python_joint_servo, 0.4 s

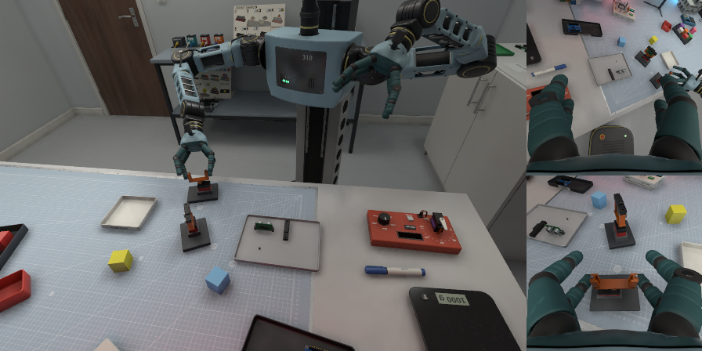R joints 81 59 -98 112 -128 22 -57, 568 -109 106, 63 57 -53, 67 -75 -2, 78, tips 19 -47 131, 19 47 131, -19 37 132, -19 -38 132. L joints 87 117 -42 144 -67 68 -45, 358 301 346, 72 -21 -66, 2 -95 32, 112, tips 19 66 131, 19 -66 131, -19 -66 131, -19 66 131. Torso joints 589. Base. Camera 978 471 616, -62 -48 -63, -57 82 -6
right.servo_j([1.407, 1.033, -1.706, 1.946, -2.226, 0.384, -1.002])
right.gripper.move(0.078)
right.move_thumb(0.019, -0.047, 0.131)
right.move_index(0.019, 0.047, 0.131)
right.move_middle(-0.019, 0.037, 0.132)
right.move_ring(-0.019, -0.038, 0.132)
left.servo_j([1.523, 2.034, -0.737, 2.509, -1.165, 1.182, -0.777])
left.gripper.move(0.112)
left.move_thumb(0.019, 0.066, 0.131)
left.move_index(0.019, -0.066, 0.131)
left.move_middle(-0.019, -0.066, 0.131)
left.move_ring(-0.019, 0.066, 0.131)
torso.move(0.589)
base.move(0.000, 0.000, 0.000)

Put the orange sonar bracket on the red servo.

right.servo_j([1.388, 1.026, -1.703, 1.934, -2.245, 0.376, -0.995])
right.move_middle(-0.019, 0.020, 0.130)
right.move_ring(-0.019, -0.020, 0.130)
left.servo_j([1.521, 2.032, -0.737, 2.508, -1.167, 1.182, -0.777])
